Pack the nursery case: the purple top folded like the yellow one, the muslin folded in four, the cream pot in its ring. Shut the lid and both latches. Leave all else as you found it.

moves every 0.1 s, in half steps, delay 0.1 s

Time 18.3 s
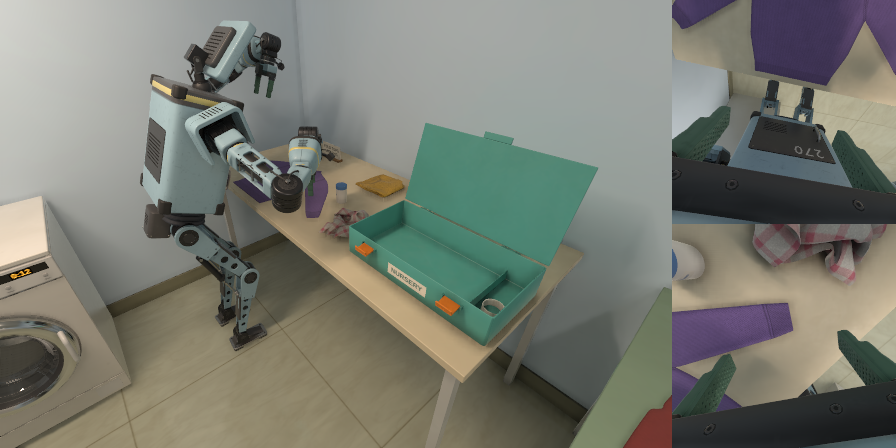C533 R472652554500600500499500400108e458619482 L413580648473594479562500421110e367559696

R500548500501500498460e493476481
R500564497500500500460e490494487
R501568498502500501465
R500570500
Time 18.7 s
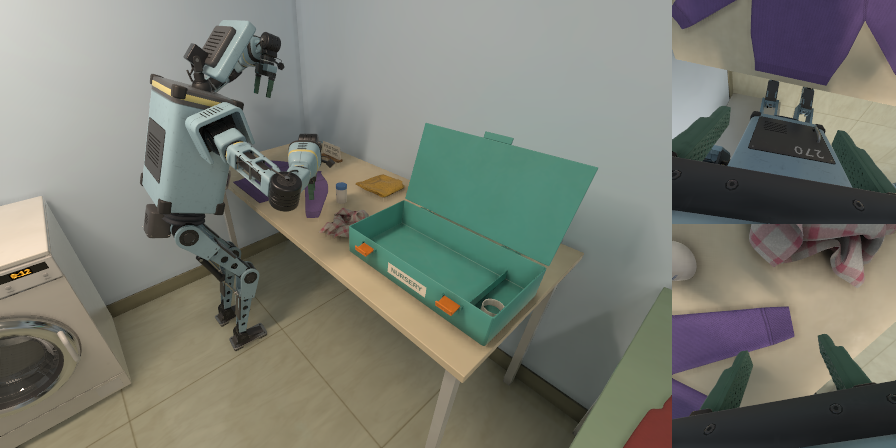C533 R472663554500600500499500400057e456618479 L413581648473594479562500421110e367559696

R500566500
R500566500500502500500
R500566500
R500546500
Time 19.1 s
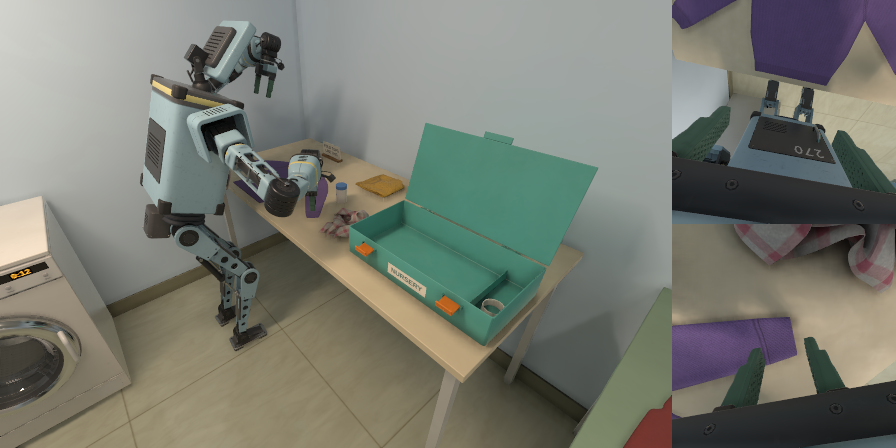C533 R472678554499600500498500400044e453624479 L412580648473594479562500421110e367559696

R500518500
R500502500
hold
hold
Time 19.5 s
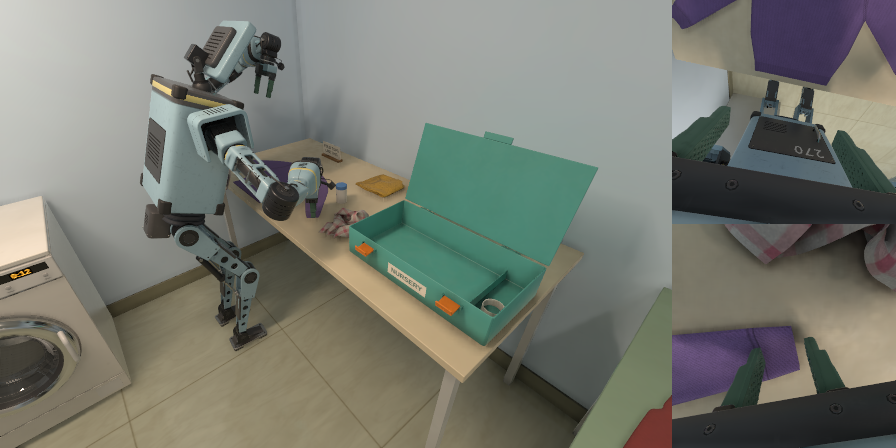C533 R472682554500600500498500400044e453625479 L413580648473594479562500421110e367559696

R500502500
R500506500
R499510502
R499510502
R500510500
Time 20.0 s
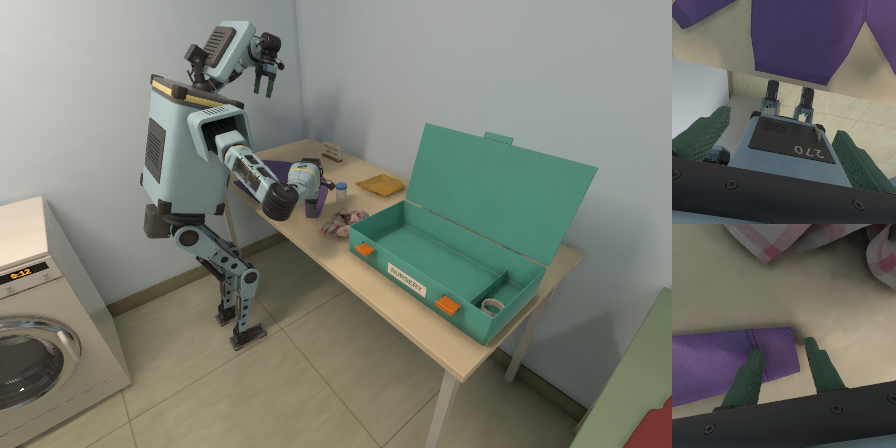C533 R472684554500600500498500400044e452626479 L413580648473594479562500421110e367559696

R500510500
R500510500498500499500
R500500500500500500500
hold
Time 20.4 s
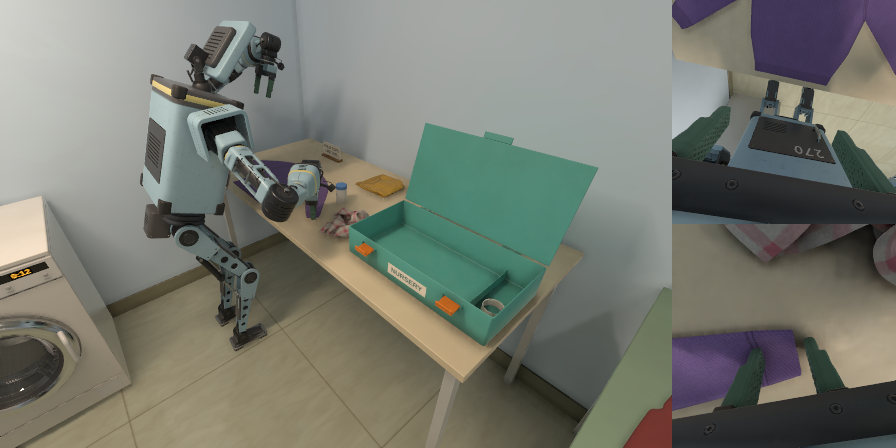C533 R472685554500600501499501400044e452626480 L412580648473594479562500421110e367559696

hold
hold
hold
hold
R500500500498500499460
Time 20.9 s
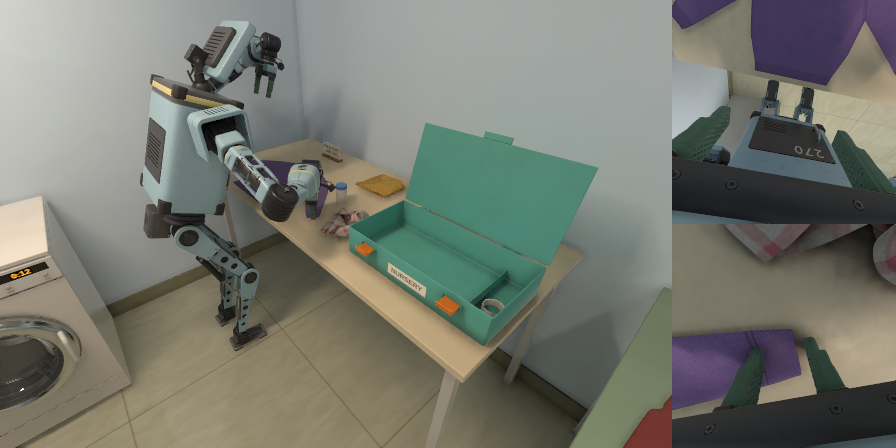C533 R472685554500600501499501400044e452626479 L412580648473594479562500421110e367559696

R498500499498502499460
R500502500500502500460
R501502498500500500500
hold
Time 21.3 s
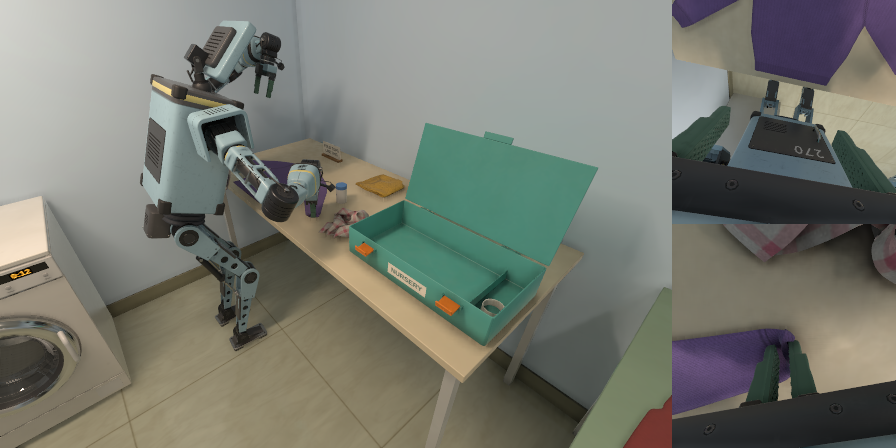C533 R472685554500600500498500400002e452626480 L412580648473594479562500421110e367559696

hold
R500504500
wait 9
R496488507500498500500
R492474516500494500500
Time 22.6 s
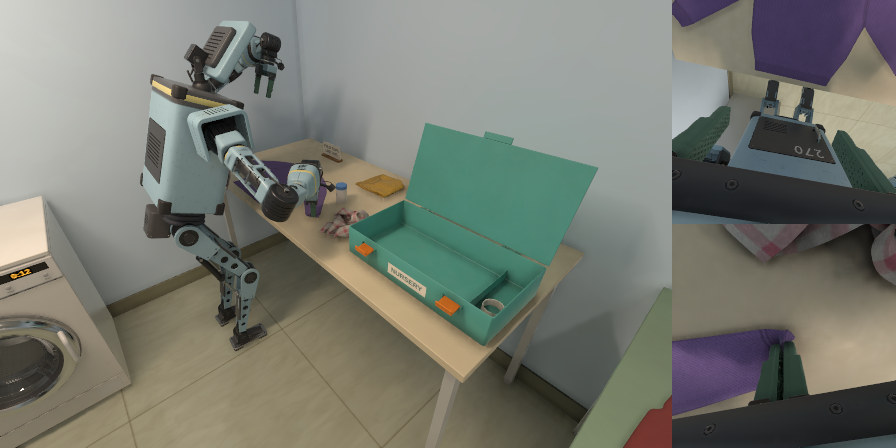C533 R471684555500600500498500400002e452626480 L413580648473594479562500421110e367559696

R491468521500492500500
R491466521500494500500
R492466519500494500500
R493468518499494502500
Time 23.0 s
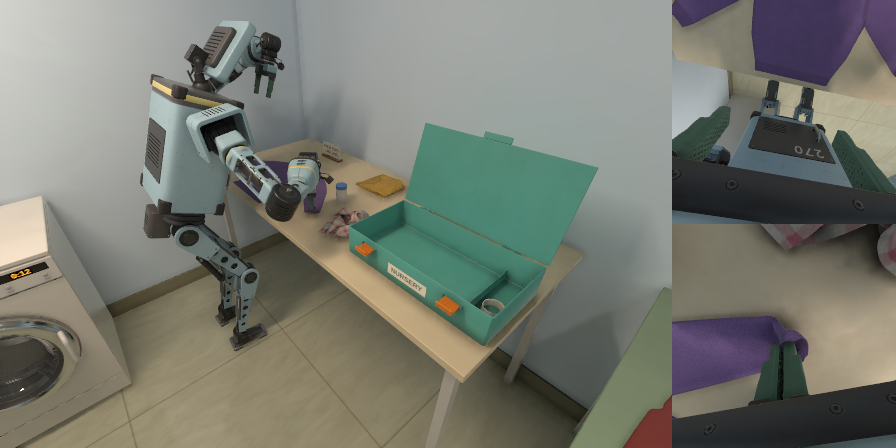C533 R469675560500600500504500400002e455628483 L413580648473594479562500421110e367559696

R494482511
R497494503
hold
hold
hold
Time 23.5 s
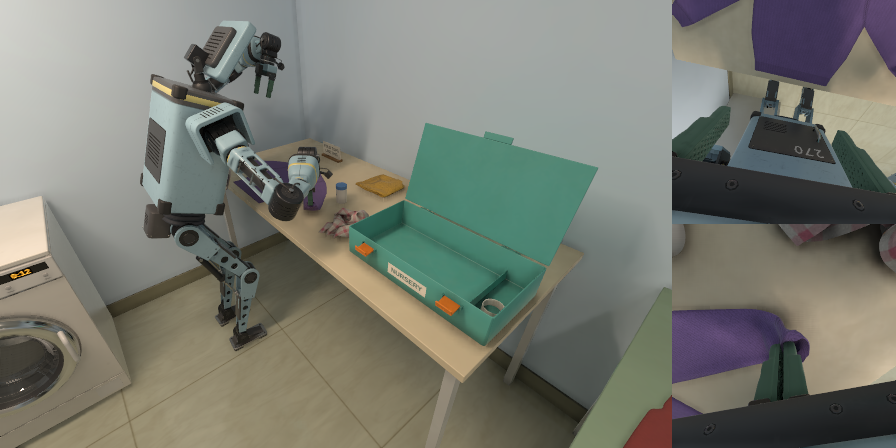C533 R469674561500600500505500400002e456629485 L413580648473594479562500421110e367559696

R484480516500488500500e511500515
R469460531501476498500e527494530
R462454539501472498500e536488538
R461456538500472500500e538486542
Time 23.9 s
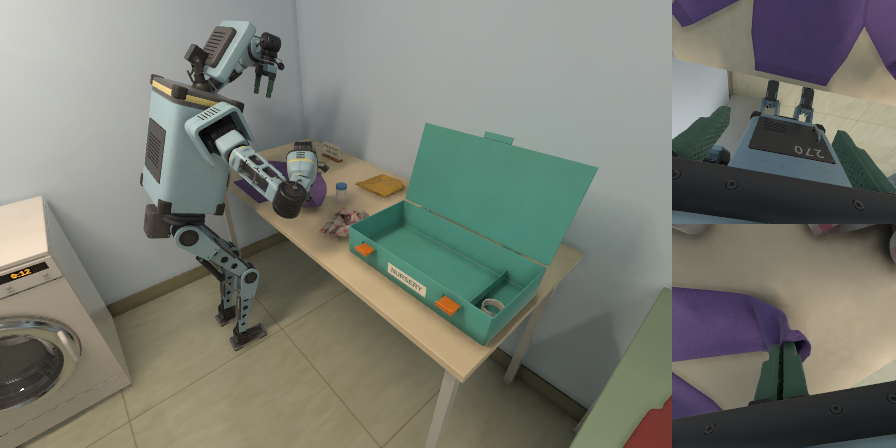C533 R463667566501600500519500402002e461628490 L413581648473594479562500421110e367559696

R464454537499472502500e538484548
R462456536499472502500e537482552
R460460539500474500500e536484556
R457466542500474500500e536486563
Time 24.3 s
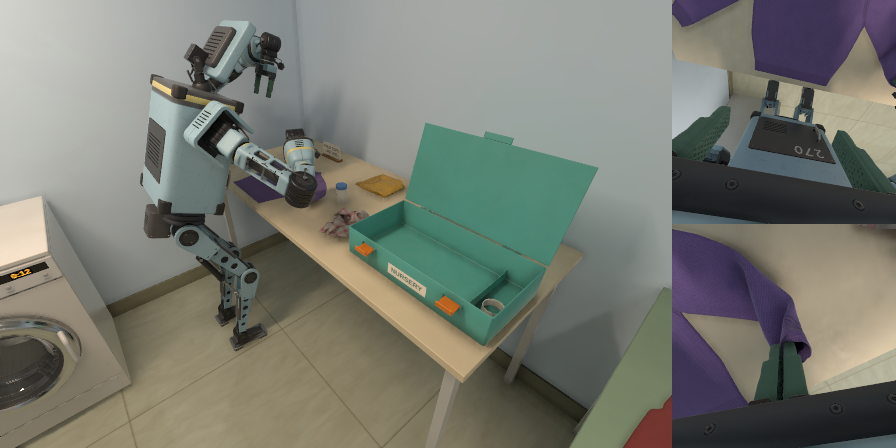C533 R455657575501600500539500408002e469624502 L413580648473594479562500421110e367559696

R456470544500472503500e533482569
R456470544500472503500e532476571
R456468544500472500500e531470575
R456468544500472500500e527464577
